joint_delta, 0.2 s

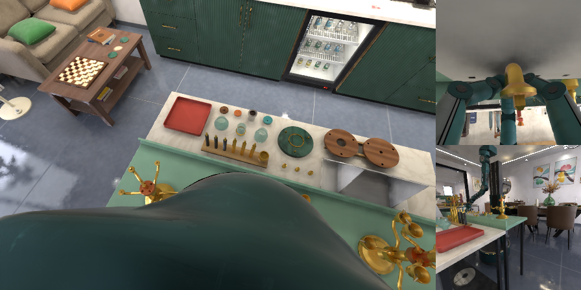R joints 76 0 65 27 -33 -145, 287 -291 806, 71 10 -70, 27 87 40, 9, tips 0 -10 152, 8 5 152, -17 10 152. Torso joints 844. Base. Camera 91 18 1719, 44 13 -89, 28 -96 0

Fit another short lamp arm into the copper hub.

R500500501499499500491t500502500i498499499m503498499 B500500500
